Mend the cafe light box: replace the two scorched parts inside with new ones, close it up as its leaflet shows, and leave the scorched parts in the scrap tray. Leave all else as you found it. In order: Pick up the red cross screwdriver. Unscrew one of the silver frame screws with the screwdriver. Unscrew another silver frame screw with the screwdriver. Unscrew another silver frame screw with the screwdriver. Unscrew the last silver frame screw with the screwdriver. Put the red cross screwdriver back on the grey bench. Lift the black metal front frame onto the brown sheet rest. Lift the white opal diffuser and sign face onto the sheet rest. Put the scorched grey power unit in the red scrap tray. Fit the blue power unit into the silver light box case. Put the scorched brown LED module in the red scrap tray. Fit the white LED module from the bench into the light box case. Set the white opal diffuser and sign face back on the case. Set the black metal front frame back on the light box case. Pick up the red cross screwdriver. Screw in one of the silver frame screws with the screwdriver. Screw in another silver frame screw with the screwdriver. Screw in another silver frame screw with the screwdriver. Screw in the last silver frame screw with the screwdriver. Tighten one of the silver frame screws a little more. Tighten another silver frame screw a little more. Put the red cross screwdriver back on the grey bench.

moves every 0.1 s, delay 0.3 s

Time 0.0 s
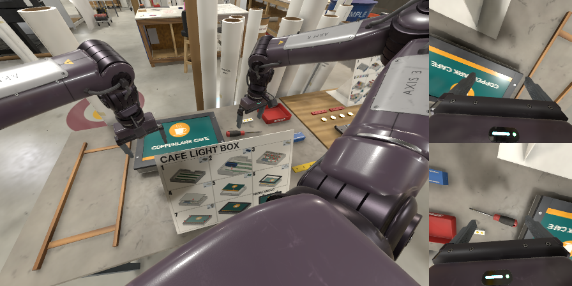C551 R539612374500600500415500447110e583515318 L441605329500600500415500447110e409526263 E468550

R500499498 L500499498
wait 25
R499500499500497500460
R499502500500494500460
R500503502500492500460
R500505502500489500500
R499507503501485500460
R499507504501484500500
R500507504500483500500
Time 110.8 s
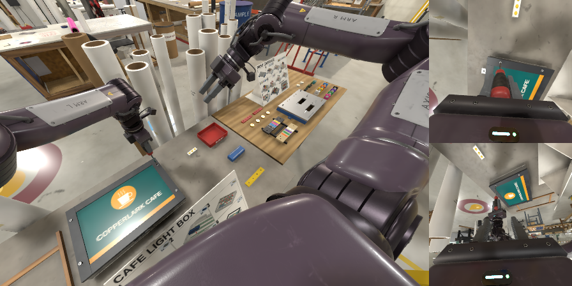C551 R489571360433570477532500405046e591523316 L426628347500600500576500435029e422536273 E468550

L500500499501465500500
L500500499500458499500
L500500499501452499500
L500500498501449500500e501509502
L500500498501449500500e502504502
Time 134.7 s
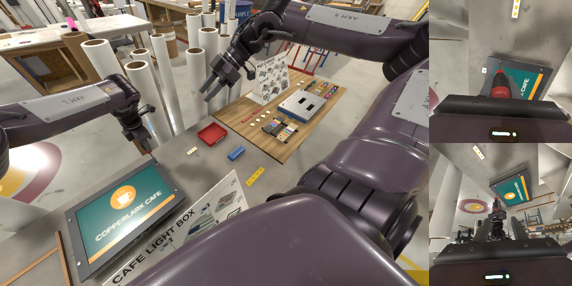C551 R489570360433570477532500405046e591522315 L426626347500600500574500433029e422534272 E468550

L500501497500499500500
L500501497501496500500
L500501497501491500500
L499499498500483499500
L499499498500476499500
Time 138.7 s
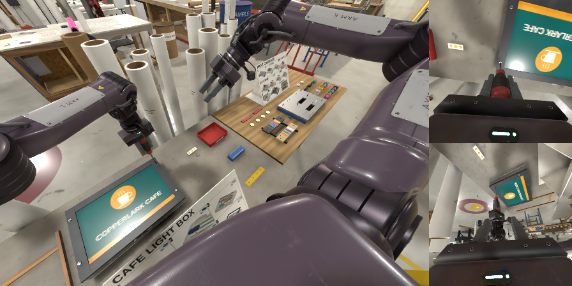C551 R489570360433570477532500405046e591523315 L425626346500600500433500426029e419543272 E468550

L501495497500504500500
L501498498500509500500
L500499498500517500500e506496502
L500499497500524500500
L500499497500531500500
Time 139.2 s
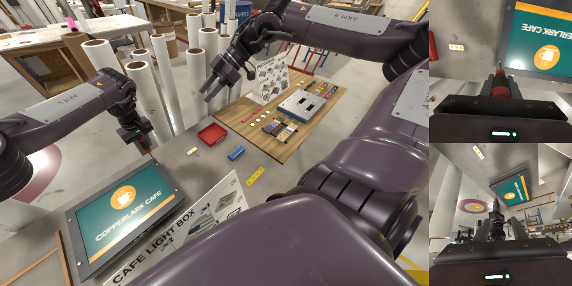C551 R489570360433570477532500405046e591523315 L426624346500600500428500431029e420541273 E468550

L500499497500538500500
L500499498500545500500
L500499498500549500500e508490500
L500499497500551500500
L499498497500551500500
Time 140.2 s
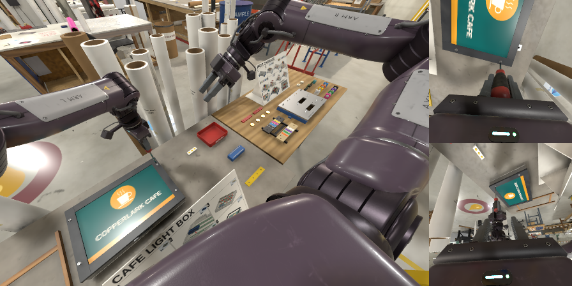C551 R489570360433570477532500405046e591522315 L425624347500600501435500576029e422533272 E468550

L501500497500551501500e504503502
L501498498501551501500e504502502
L500499497500552500500e504503502
L500499497500552500500e503504503
L500499498500551500500e503504503
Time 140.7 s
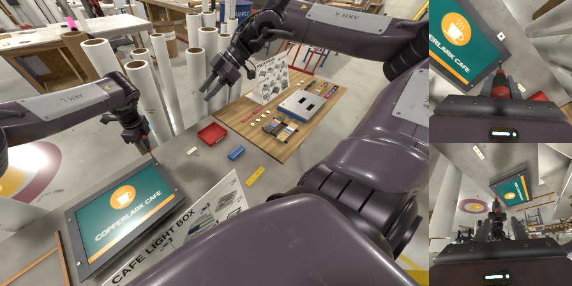C551 R489569360433570477532500405046e591522315 L426624347500600501526499597029e422533272 E468550

L500500497500551500500e503503502
L500499496500552500500e503503501
L500498497500551500500
L500498497500550500500e503502502
L499499497501547500500e501505502
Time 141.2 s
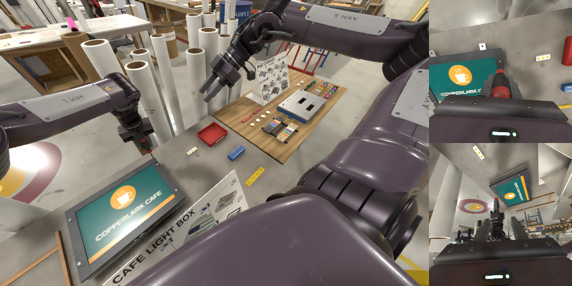C551 R489570360433570477532500405046e591522315 L426624346500600500595500531029e422533272 E468550

L499500497500542500500e502504502
L499499497500535500500
L500499498500528500500e504504503
L500500497500520500500
L500499497500512500500
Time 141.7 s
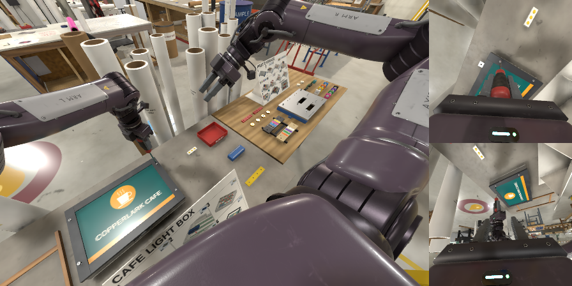C551 R489570360433570477532500405046e591523315 L426624346500600500587500451029e422532271 E468550

L499498497500506500500
hold
hold
hold
L500500498
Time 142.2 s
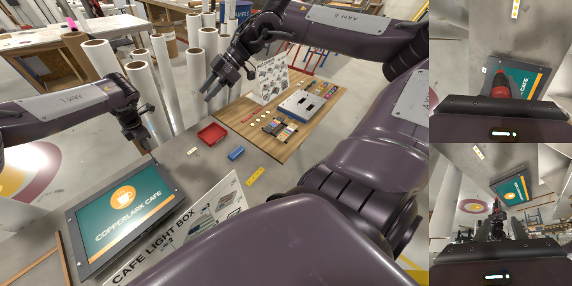C551 R489570360433570477532500405046e591523315 L426624346500600500574500433029e422532272 E468550

L500501498
L500502498
L500503498
L500503498
L500503498
L500502497
L500501497
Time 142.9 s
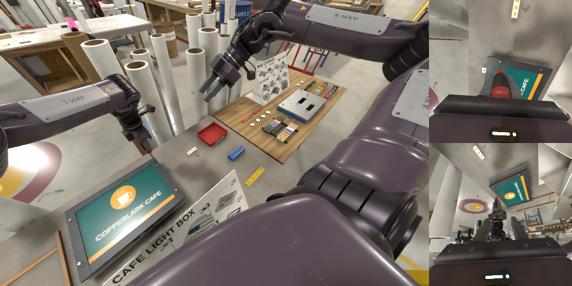C551 R489570360433570477532500405046e591523315 L426625346500600500574500433029e422533272 E468550

L500500497501496500500
L500500497500491500500
L500500498500483499500
L500500498500476499500
L501500498500468499500
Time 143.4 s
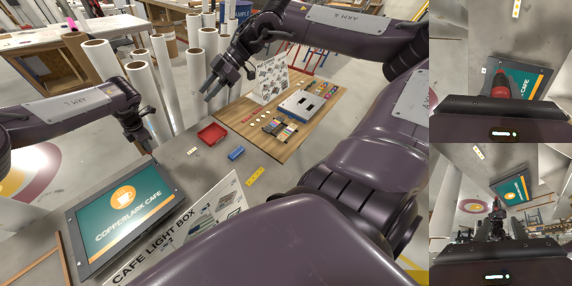C551 R489570360433570477532500405046e591523315 L426627346500600500577500436029e422534272 E468550

L501499498500462499500
L500499498501455499500
L500499498501451499500
L500500498501449499500e504508503
L500500498500449499500e505504503
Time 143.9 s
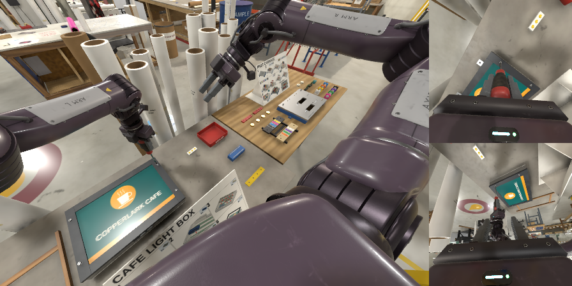C551 R489570360433570477532500405046e591523315 L426627347500600500599500489029e421539273 E468550

L500500498500449500500e505503502
L500500498501448500500e504503502
L499500498501449500500e503503502
L499500498501449499500e503503502
L499500498501448499500e503504502
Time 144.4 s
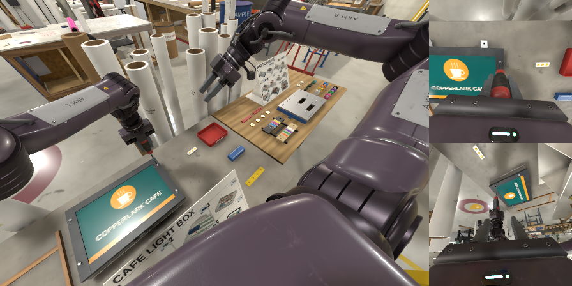C551 R490569360433570477532500405046e591522316 L426626347500600500557500582029e421540273 E468550

L499500498501448500500e503503502
L499499498500449500500e504500502
L499499498500449500500e504501502
L499499498501448500500e503503501
L499499497501448500500e502503501
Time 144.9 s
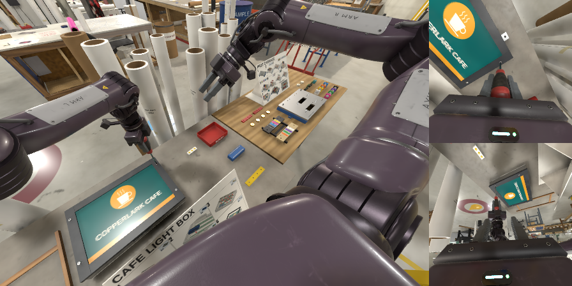C551 R489570360433570477532500405046e591522316 L425626347500600500473500596029e421540273 E468550

L499499497501449500500e502502501
L499499498500449500500e504501502
L500500497500449500500e504503503
L500500497500449500500e503503502
L500499497500453500500e503502501
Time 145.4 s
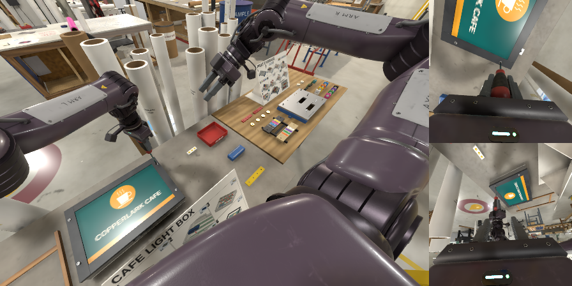C551 R489569360433570477532500405046e591522315 L425625346500600500405500531029e421539273 E468550

L500499497500458500500
L500499497500465500500
L499499497500472500500e503505502
L499499497501481500500
L500499497501488500500
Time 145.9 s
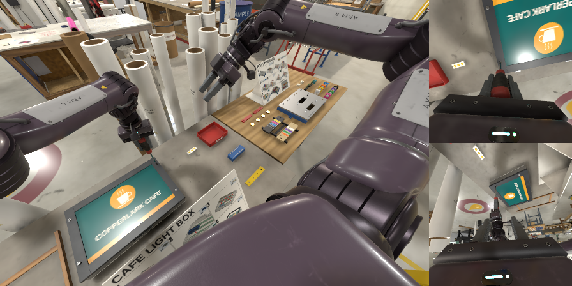C551 R489569360433570477532500405046e591522315 L426626346500600500419500442029e420541273 E468550

L500499497500493500500
hold
hold
hold
hold
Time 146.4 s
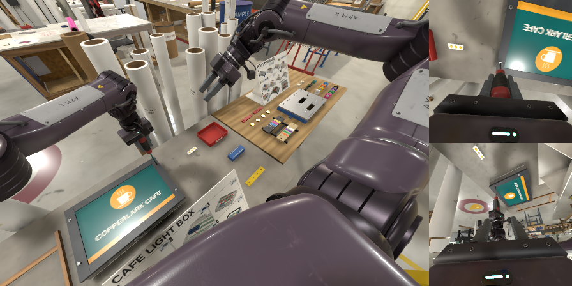C551 R489569360433570477532500405046e591522315 L426626346500600500433500425029e420542273 E468550

hold
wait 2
L500499496
hold
hold
L500497497
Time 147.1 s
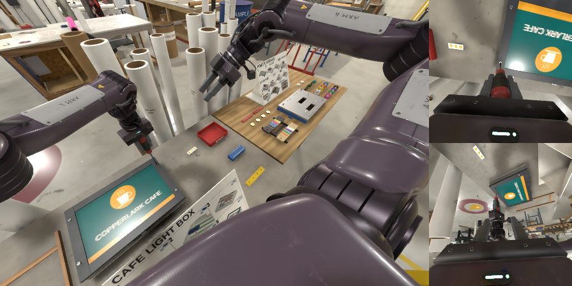C551 R489569360433570477532500405046e591522315 L426626346500600500433500426029e419542272 E468550

L500494497
L500493497
L500493497500501501500
L500495497500505500500
L500498497500509500500
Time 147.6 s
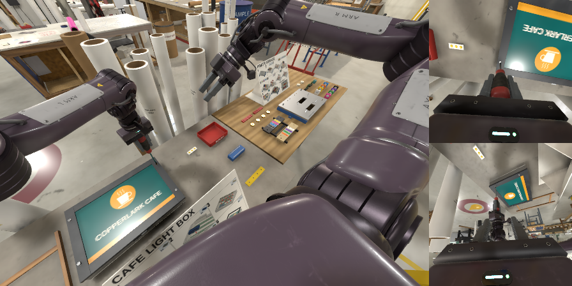C551 R489569360433570477532500405046e591522315 L426624346500600500433500426029e419541272 E468550

L500499497500516500500
L500499497500524500500
L499499497501532500500
L500499497501538500500e505492501
L499499497500544500500
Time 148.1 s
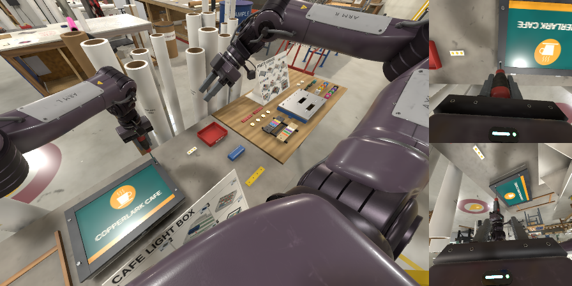C551 R489569360433570477532500405046e591522315 L426623346500600500417500445029e420539272 E468550

L500499498500549500500
L500499498500551501500
L500499497500551501500
L500499498501551500500e505498501
L500499498501551500500e503503502
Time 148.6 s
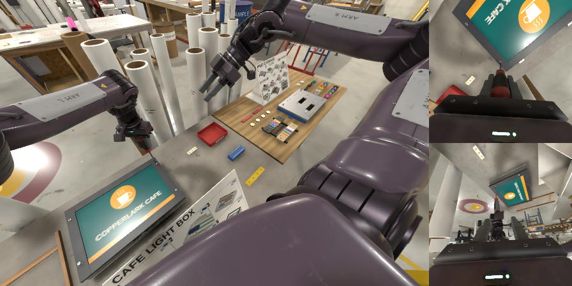C551 R489570360433570477532500405046e591522315 L426623346500600500404500527029e422534272 E468550

L500499498500551500500
L500499498500552500500e505503503
L501499497500552500500e503505503
L500499497500551500500e503504503
L500499498500551500500e504503503
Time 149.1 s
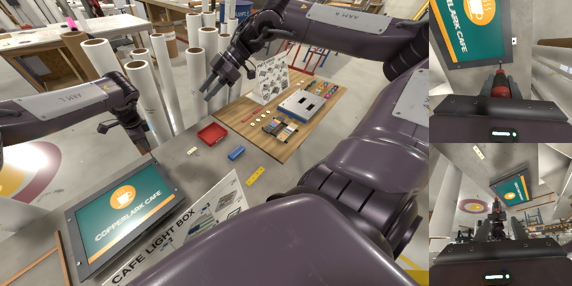C551 R489569360433570477532500405046e591522315 L426623346500600501478500598029e422532272 E468550

L500499497501551500500e504503502
L500499497501552500500e503503501
L499499497500552500500e503504502
L500499497500551500500e505502503
L501500497500551500500e504503503
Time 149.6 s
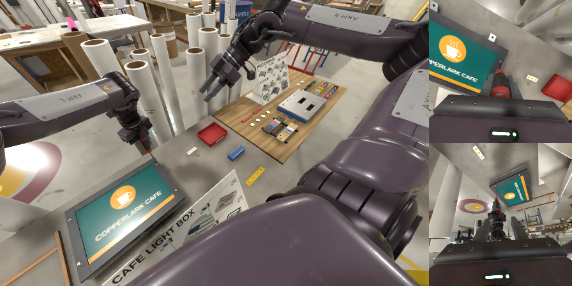C551 R489569360433570477532500405046e591522315 L426623346501600500569499572029e422532271 E468550

L500499498501552500500e504503502
L499499498501551500500e504503502
L500499497500547500500e503504503
L500498497500542500500
L500500497500535500500e504503503
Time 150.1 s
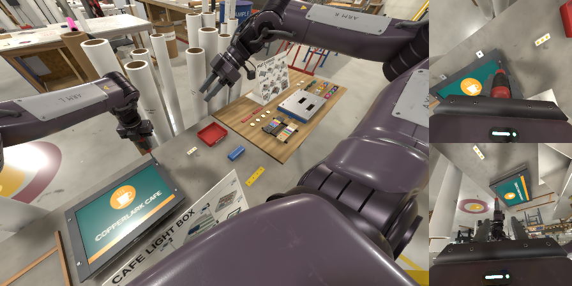C551 R490569360433570477532500405046e591522315 L426623346501600500600499493029e422532271 E468550

L500499498501527500500
L499499497500519500500
L499498497500513500500e505504502
hold
hold
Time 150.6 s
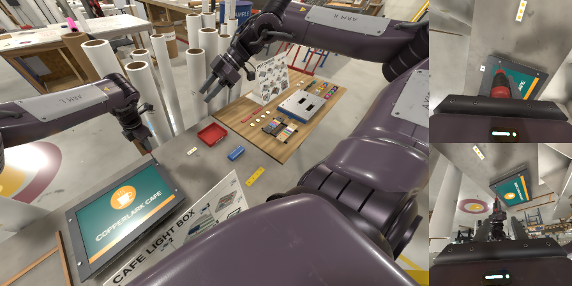C551 R489570360433570477532500405046e591523315 L426624346500600500578500438029e422532271 E468550

L499499497500500500500
hold
hold
L500500498
L500501498
L500502498
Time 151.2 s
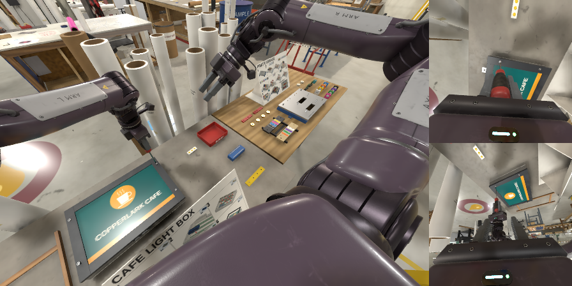C551 R489569360433570477532500405046e591522315 L426623346501600500574500433029e422532271 E468550

L500503497
L500503497
L499503497
L499502497
L499502497
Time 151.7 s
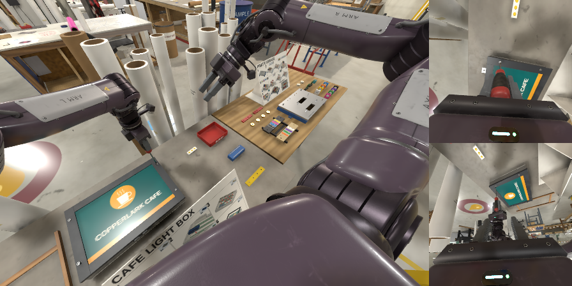C551 R489569360433570477532500405046e591522315 L426625346501600500574499433029e422533272 E468550

L500501497500496500500
L500500497500491500500
L500499497500484500500
L500499497499476500500
L500499498499468500500
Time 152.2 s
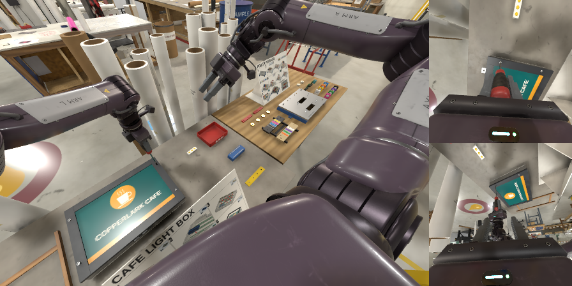C551 R489569360433570477532500405046e591522315 L426626346500600501581500441029e421533271 E468550

L500499497500461500500
L500499497500455500500
L499499497500451499500
L500499497500449499500e504507503
L500499497500449500500e505502503
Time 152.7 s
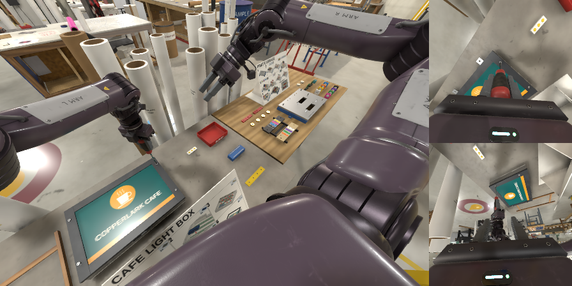C551 R489569360433570477532500405046e591522315 L426626346500600500600500499029e421538272 E468550

L500499498500449500500e506502503
L500499498500449500500e506503503
L500499497500449500500e505504503
L500499497500449500500e504503502
L499499497500448500500e504502502
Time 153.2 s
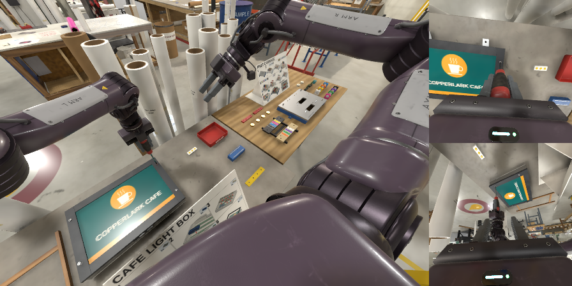C551 R490570360433570477532500405046e591523315 L426626347500600500557500582029e421540273 E468550

L499499497500448500500e505501502
L499499497500449500500e505501502
L499499497500449500500e504503502
L499499497500448500500e504503502
L499499497500448500500e505503502
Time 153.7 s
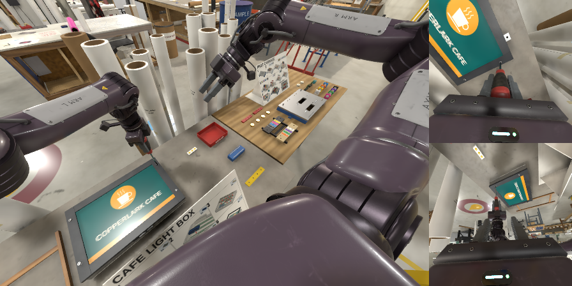C551 R489570360433570477532500405046e591522315 L425626346500600501464500593029e420539273 E468550

L499499497500449500500e505502502
L500499497500449500500e505503503
L500499497500449500500e504503503
L500499497500449500500e504502502
L499499496500452500500
